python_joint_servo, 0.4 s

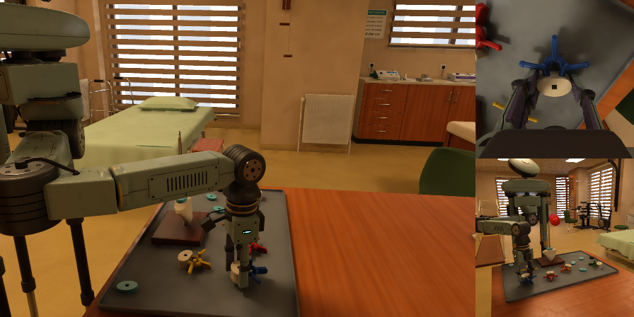R joints 59 91 -90 106 -89 90 -165, 711 -46 38, 0 0 -100, 54 -84 0, 49. Torso joints 620. Base. Camera 874 -642 501, -26 91 -32, 96 29 2
arm.servo_j([1.021, 1.580, -1.563, 1.855, -1.558, 1.578, -2.874])
arm.gripper.move(0.049)
torso.move(0.620)
base.move(0.000, 0.000, 0.000)

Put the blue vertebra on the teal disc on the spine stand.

arm.servo_j([1.022, 1.586, -1.555, 1.857, -1.550, 1.583, -2.874])
arm.gripper.move(0.040)
